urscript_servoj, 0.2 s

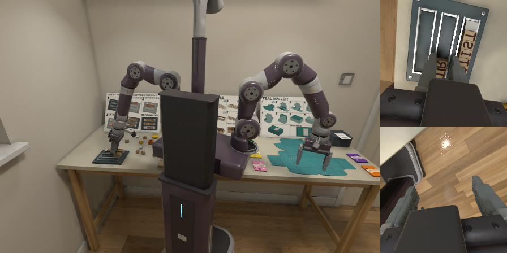R joints 74 -2 39 108 0 34 -75, 140 -477 147, 0 0 -100, 0 -100 0, 94. L joints 107 4 58 98 -61 2 66, -56 530 56, -13 29 -95, 92 38 -1, 25. Torso joints 688. Base. Camera -788 -321 674, 82 40 -41, 44 -90 1
servoj([1.3001, -0.0321, 0.6855, 1.8908, 0.0073, 0.6006, -1.3071]) # right
rq_move(0) # right
servoj([1.8730, 0.0727, 1.0188, 1.7116, -1.0722, 0.0425, 1.1540]) # left
rq_move(187) # left
set_torso([0.688])
set_base([0.000, 0.000, 0.0000])

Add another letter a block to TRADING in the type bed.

servoj([1.2988, -0.0352, 0.6858, 1.8928, 0.0067, 0.6009, -1.3054]) # right
servoj([1.7975, 0.3222, 0.6213, 1.8736, -0.7161, 0.0773, 0.8809]) # left
